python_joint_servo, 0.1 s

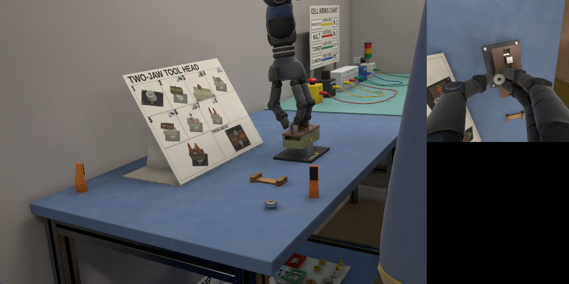R joints 116 34 -123 93 -75 25 -47, 806 -263 954, -11 -1 -99, -97 -20 12, 18, tips 0 -21 176, 15 18 177, -15 19 178. Torso joints 631. Camera -172 577 1233, 83 -50 -25, -53 -85 -7
arm.servo_j([2.022, 0.585, -2.155, 1.620, -1.312, 0.438, -0.817])
arm.gripper.move(0.018)
arm.move_thumb(0.000, -0.021, 0.176)
arm.move_index(0.015, 0.018, 0.177)
arm.move_middle(-0.015, 0.019, 0.178)
torso.move(0.631)

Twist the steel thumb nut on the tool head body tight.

arm.servo_j([2.024, 0.586, -2.154, 1.622, -1.314, 0.439, -0.816])
arm.gripper.move(0.017)
arm.move_thumb(0.000, -0.020, 0.176)
